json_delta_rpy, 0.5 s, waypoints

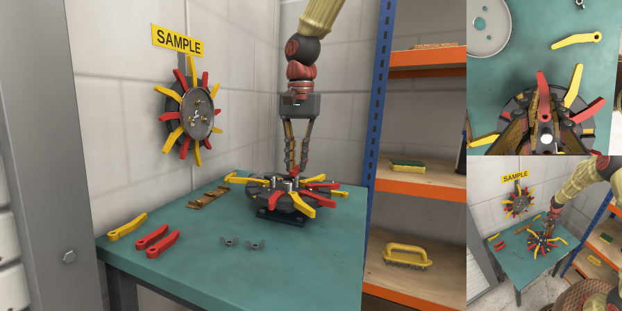R 528 -273 105, 0 1 -100, -100 9 0, 16. Base. Camera 431 372 260, 39 -90 -21, -92 -39 0

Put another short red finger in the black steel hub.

{"arm": {"position": {"x": -0.7, "y": -1.4, "z": -3.7}, "rotation": {"roll": -0.5, "pitch": 0.0, "yaw": 0.0}, "grip": 0.07}, "base": {"forward": 0.0, "left": -0.1, "turn_left": 0.0}}
